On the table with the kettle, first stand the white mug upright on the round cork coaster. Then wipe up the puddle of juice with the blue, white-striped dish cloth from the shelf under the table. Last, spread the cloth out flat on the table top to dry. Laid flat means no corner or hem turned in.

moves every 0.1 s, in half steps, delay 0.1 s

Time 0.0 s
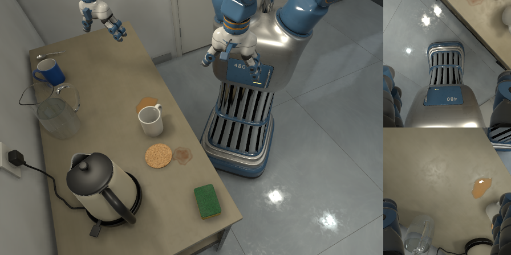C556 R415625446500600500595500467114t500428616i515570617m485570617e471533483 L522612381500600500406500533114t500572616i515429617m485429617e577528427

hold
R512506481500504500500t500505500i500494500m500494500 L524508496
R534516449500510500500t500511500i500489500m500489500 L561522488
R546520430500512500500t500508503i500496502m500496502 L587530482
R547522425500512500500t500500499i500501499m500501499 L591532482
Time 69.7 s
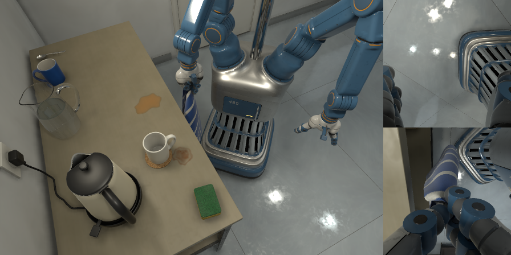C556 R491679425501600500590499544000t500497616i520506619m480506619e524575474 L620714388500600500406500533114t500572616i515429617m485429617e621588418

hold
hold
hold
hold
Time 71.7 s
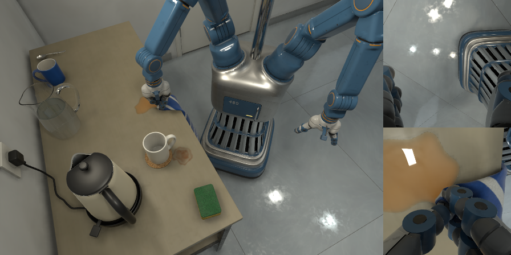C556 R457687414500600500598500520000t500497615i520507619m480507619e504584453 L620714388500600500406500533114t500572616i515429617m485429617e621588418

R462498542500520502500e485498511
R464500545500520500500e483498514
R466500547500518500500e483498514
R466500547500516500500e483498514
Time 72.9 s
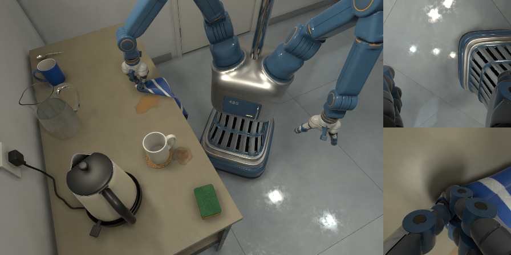C556 R433687444499600500598501481000t500497615i520507619m480507619e492585461 L620714388500600500406500533114t500572616i515429617m485429617e621588417

R464500545500510500500
R464500543500510500500
R466500543500512500500
R464498545500510500500
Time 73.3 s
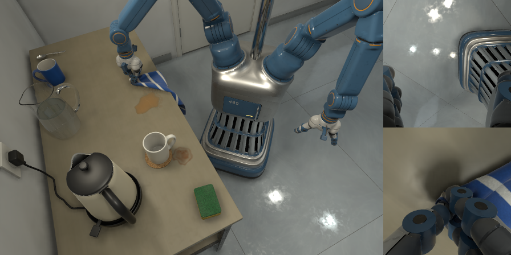C556 R425687454500600500596500472000t500497615i520507619m480507619e486585466 L620714388500600500406500533114t500572616i515429617m485429617e621588418

R464500545500510500500
R466500543500510500500e476508518
R466500543500510500500
R464498545500510502500
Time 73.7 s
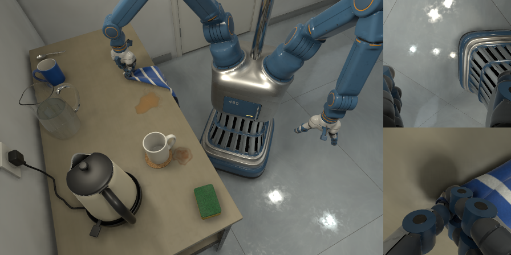C556 R417687464500600500594500465000t500497615i520507619m480507619e481588469 L620714388500600500406500533114t500572616i515429617m485429617e621588418

R468498541500510502500
R480500526
hold
hold
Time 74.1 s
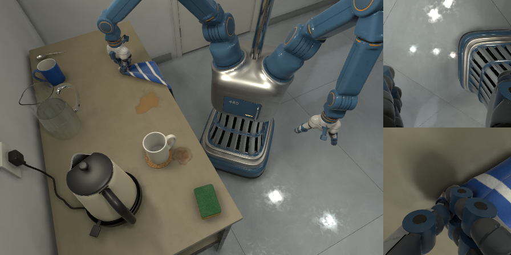C556 R412687471499600500591500460000t500497615i520507619m480507619e476590471 L620714388500600500406500533114t500572616i515429617m485429617e621588417

hold
hold
hold
hold
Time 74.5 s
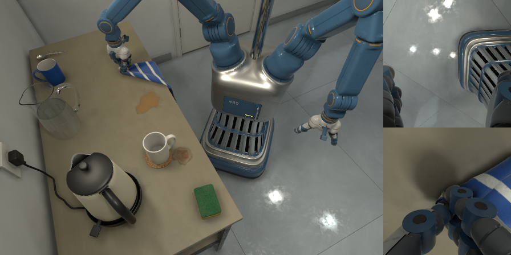C556 R412687471499600500591501460000t500497615i520507619m480507619e476590470 L620714388500600500406500533114t500572616i515429617m485429617e621588417

hold
hold
hold
hold
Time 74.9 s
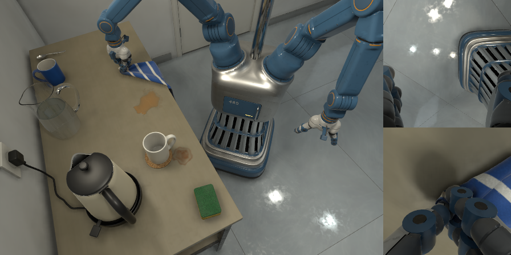C556 R412687471499600500591501460000t500497615i520507619m480507619e476590471 L620714388500600500406500533114t500572616i515429617m485429617e621588417

hold
hold
hold
hold
